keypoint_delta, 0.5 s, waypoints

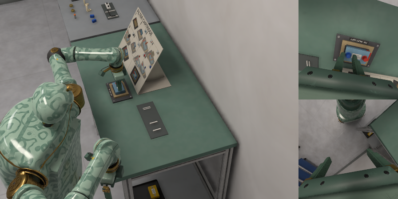R -191 1254 827, 0 100 0, 21 -1 98, 110. L -224 1401 1529, 0 100 0, -31 0 95, 24. Base. Camera 1461, -3 70 71, 100 5 0

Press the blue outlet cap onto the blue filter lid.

R500500500 L473448464494500518507501480 B500500500
